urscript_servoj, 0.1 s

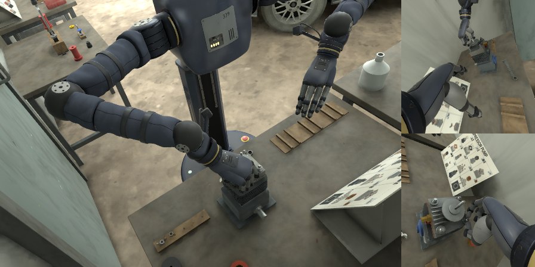R joints 104 64 -113 109 94 -41 -2, 525 -235 204, 0 0 -100, 71 71 1, 2, tips 14 35 107, 22 58 110, 7 45 69, -10 42 62, -22 41 56. L joints 85 57 -87 126 83 -43 9, 440 75 248, 3 -19 -98, -47 87 -18, 96, tips 15 14 122, 21 -109 123, 4 -109 124, -13 -109 121, -28 -107 100. Torso joints 693. Base. Camera 896 -456 894, -63 25 -74, 52 84 -16
servoj([1.8110, 1.1212, -1.9781, 1.9050, 1.6346, -0.7070, -0.0431]) # right
rq_move(251) # right
set_thumb([0.014, 0.035, 0.107]) # right
set_index([0.022, 0.058, 0.110]) # right
set_middle([0.007, 0.045, 0.069]) # right
set_ring([-0.010, 0.042, 0.062]) # right
set_little([-0.022, 0.041, 0.056]) # right
servoj([1.4775, 0.9928, -1.5125, 2.1934, 1.4538, -0.7572, 0.1636]) # left
rq_move(0) # left
set_thumb([0.015, 0.014, 0.122]) # left
set_index([0.021, -0.109, 0.123]) # left
set_middle([0.004, -0.109, 0.124]) # left
set_ring([-0.013, -0.109, 0.121]) # left
set_little([-0.028, -0.107, 0.100]) # left
set_torso([0.693])
set_base([0.000, 0.000, 0.0000])

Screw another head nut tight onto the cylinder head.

servoj([1.8119, 1.1215, -1.9806, 1.9111, 1.6260, -0.7067, -0.0296]) # right
rq_move(245) # right
set_thumb([0.021, 0.033, 0.106]) # right
set_index([0.018, 0.061, 0.109]) # right
set_little([-0.022, 0.041, 0.057]) # right
servoj([1.4777, 0.9949, -1.5121, 2.1953, 1.4542, -0.7569, 0.1632]) # left
set_thumb([0.015, 0.015, 0.122]) # left
set_index([0.021, -0.108, 0.123]) # left
set_ring([-0.013, -0.110, 0.121]) # left
set_little([-0.028, -0.107, 0.099]) # left
set_base([0.000, 0.000, -0.0003])
